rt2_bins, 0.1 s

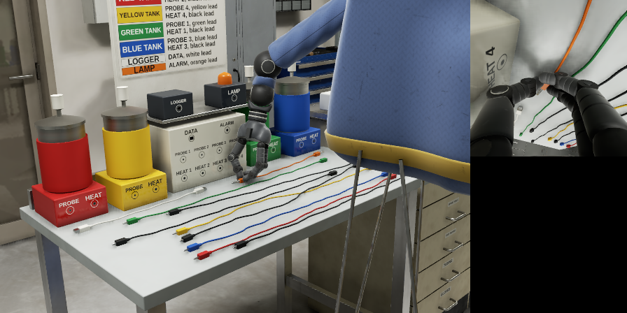R 769 -388 20, 3 31 -95, -98 -20 -9, 0, tips 0 -20 175, 15 -7 163, -15 7 177. Base. Camera -270 896 575, 62 -73 -28, -77 -64 -3

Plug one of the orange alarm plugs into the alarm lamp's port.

0 128 128 128 128 128 128 255 128 129 129 128 128 128 128 130 129 128 128 128
